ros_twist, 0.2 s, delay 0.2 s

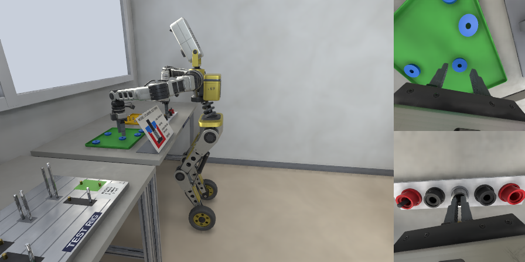R 276 -43 59, 0 0 -100, -17 99 0, 9. L 415 400 50, 0 0 -100, -70 71 0, 52. Base. Camera -151 1414 449, 12 -93 -34, -99 -13 0

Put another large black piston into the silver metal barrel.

right_twist: {linear: {x: 0.000, y: 0.000, z: 0.000}, angular: {x: 0.00, y: 0.00, z: 0.00}}
right_gripper: {position: 0.026}
left_twist: {linear: {x: 0.000, y: 0.000, z: 0.000}, angular: {x: 0.00, y: 0.00, z: 0.00}}
left_gripper: {position: 0.052}
cmd_vel: {linear: {x: 0.000, y: 0.000}, angular: {z: 0.00}}
